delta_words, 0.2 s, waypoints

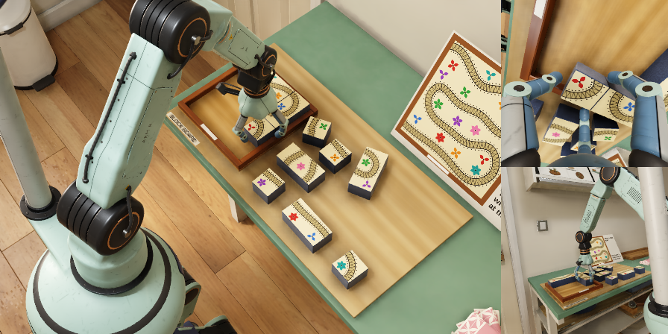R -65 1289 915, -1 100 -1, 78 1 62, 77, tips 0 -46 146, 41 24 146, -41 24 146. Base. Camera 1345, -6 85 53, 100 7 0

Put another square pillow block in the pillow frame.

R right 0t500499501i500499500m501499500 B500500500
